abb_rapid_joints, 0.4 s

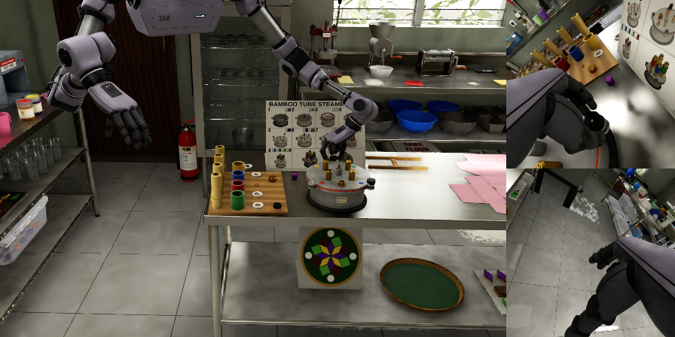R joints 11 30 122 48 -92 -12, 481 -310 413, 0 0 -100, 82 57 0, 96, tips 15 -12 123, 26 105 124, 5 106 125, -16 106 122, -40 102 103. L joints 8 36 57 64 -98 -135, 287 504 116, -1 1 -100, 39 92 1, 34, tips 15 -22 125, 23 -72 125, 5 -71 125, -12 -42 57, -28 -39 52. Torso joints 706. Base. Camera 1518 -524 806, -79 43 -43, 48 88 0
T_ROB_R: MoveAbsJ [11.5,30.3,122.1,48.1,-92.1,-11.5], vmax, fine, tool0;
T_ROB_R: g_MoveTo 96.0;
T_ROB_R: Set_thumb [15.0,-12.0,123.1];
T_ROB_R: Set_index [25.9,105.5,124.4];
T_ROB_R: Set_middle [5.0,106.2,125.3];
T_ROB_R: Set_ring [-16.1,106.2,121.7];
T_ROB_R: Set_little [-39.7,102.0,103.2];
T_ROB_L: MoveAbsJ [8.0,36.4,56.8,64.2,-97.6,-135.2], vmax, fine, tool0;
T_ROB_L: g_MoveTo 34.2;
T_ROB_L: Set_thumb [15.2,-22.3,124.7];
T_ROB_L: Set_index [22.8,-72.4,125.3];
T_ROB_L: Set_middle [5.0,-70.5,124.6];
T_ROB_L: Set_ring [-11.7,-42.4,56.8];
T_ROB_L: Set_little [-27.6,-39.3,51.5];
Set_torso [706.2];
Set_base [0.0,0.0,0.0];

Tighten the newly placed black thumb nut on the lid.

T_ROB_R: MoveAbsJ [11.5,30.3,122.2,48.0,-92.1,-11.5], vmax, fine, tool0;
T_ROB_R: Set_thumb [15.0,-11.9,123.1];
T_ROB_R: Set_index [25.9,105.4,124.4];
T_ROB_R: Set_ring [-16.1,106.2,121.8];
T_ROB_L: MoveAbsJ [-12.1,46.6,72.3,92.0,-63.5,-94.9], vmax, fine, tool0;
T_ROB_L: g_MoveTo 41.1;
T_ROB_L: Set_thumb [15.0,-18.7,124.2];
T_ROB_L: Set_index [23.4,-74.6,125.3];
T_ROB_L: Set_middle [5.0,-74.0,125.1];
T_ROB_L: Set_ring [-11.6,-40.2,65.1];
T_ROB_L: Set_little [-27.4,-37.3,57.8];
Set_base [0.0,0.1,0.0];
